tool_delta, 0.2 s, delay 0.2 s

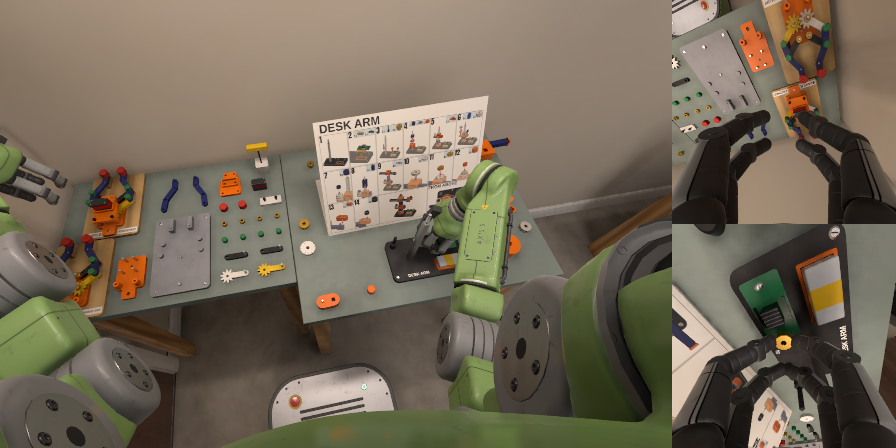R 228 738 374, -25 97 4, -17 0 -98, 13, tips 19 -14 146, 18 15 145, -18 5 146, -18 -4 146. L -579 530 376, 3 99 16, -99 0 16, 30, tips 18 23 147, 18 -23 146, -18 -22 146, -18 23 147. Base. Camera 784, 0 87 49, 100 0 0

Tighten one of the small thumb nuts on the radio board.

R500505500493500473504t500497500i500503500m500503500r500498500 L500500500500500500501t500500500i500499500m500500500r500500500 B500500500
